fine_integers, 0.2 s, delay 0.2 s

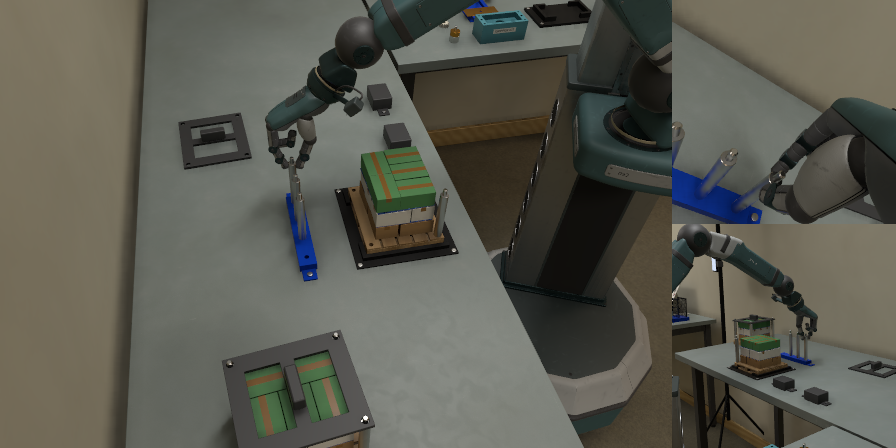R 324 -600 111, 11 3 -99, 23 -97 0, 2, tips 15 34 124, 16 58 125, 6 45 68. Base. Camera 1054 -329 769, -67 -18 -72, -25 97 -1
32431,-60035,11129,-31011,-3579,-1796,209,1537,3427,12381,1583,5820,12492,607,4450,6793,0,0,0

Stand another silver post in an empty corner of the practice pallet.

32390,-59872,12979,-31007,-3585,-1805,34,1634,4334,12088,1715,4990,12191,611,4457,6350,4,-1,1
